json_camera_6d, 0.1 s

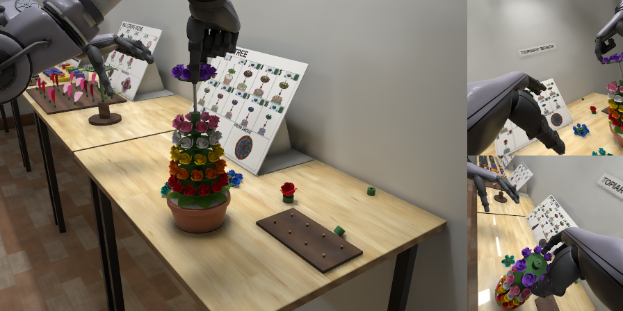R -57 -152 764, -12 90 42, 22 -39 90, 40, tips 14 8 124, 23 80 126, 5 44 63, -12 43 56, -28 40 51. L -238 -185 976, 65 75 15, -74 66 -12, 96, tips 15 12 123, 26 -105 124, 5 -106 125, -16 -106 122, -40 -102 103. Base. Camera 468, 0 -92 -39
{"right": {"position": [-0.057, -0.152, 0.764], "rotation": [-0.969, -0.197, 0.152, 0.219, -0.385, 0.897], "gripper": 0.040, "thumb": [0.014, 0.008, 0.124], "index": [0.023, 0.080, 0.126], "middle": [0.005, 0.044, 0.063], "ring": [-0.012, 0.043, 0.056], "little": [-0.028, 0.040, 0.051]}, "left": {"position": [-0.238, -0.185, 0.976], "rotation": [0.189, 0.033, -0.981, -0.738, 0.664, -0.120], "gripper": 0.096, "thumb": [0.015, 0.012, 0.123], "index": [0.026, -0.105, 0.124], "middle": [0.005, -0.106, 0.125], "ring": [-0.016, -0.106, 0.122], "little": [-0.040, -0.102, 0.103]}, "base": [0.000, 0.000, 0.000]}

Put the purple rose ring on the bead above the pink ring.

{"right": {"position": [-0.057, -0.136, 0.771], "rotation": [-0.969, -0.197, 0.152, 0.219, -0.386, 0.896], "gripper": 0.025, "thumb": [0.016, 0.017, 0.124], "index": [0.023, 0.072, 0.125], "middle": [0.005, 0.044, 0.063], "ring": [-0.012, 0.042, 0.056], "little": [-0.028, 0.040, 0.051]}, "left": {"position": [-0.238, -0.185, 0.976], "rotation": [0.189, 0.033, -0.981, -0.738, 0.664, -0.120], "gripper": 0.096, "thumb": [0.015, 0.012, 0.123], "index": [0.026, -0.105, 0.124], "middle": [0.005, -0.106, 0.125], "ring": [-0.016, -0.106, 0.122], "little": [-0.040, -0.102, 0.103]}, "base": [0.000, 0.000, 0.000]}
